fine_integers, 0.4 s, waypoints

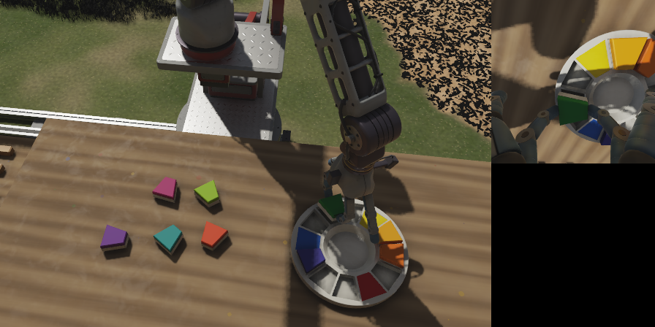R 753 380 900, 0 0 -100, 91 42 0, 126, tips 18 -98 131, 18 104 128, -18 29 147, -18 -29 147. Camera 1249 227 1716, -57 -7 -82, -12 99 0
75320,37951,89954,16840,26509,-41,12610,1842,-9825,13097,1842,10378,12798,-1842,2916,14724,-1842,-2930,14747

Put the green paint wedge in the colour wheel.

75277,37792,89554,16823,26521,-30,12610,1842,-9779,13152,1842,10413,12773,-1842,1418,14331,-1842,-1492,14385
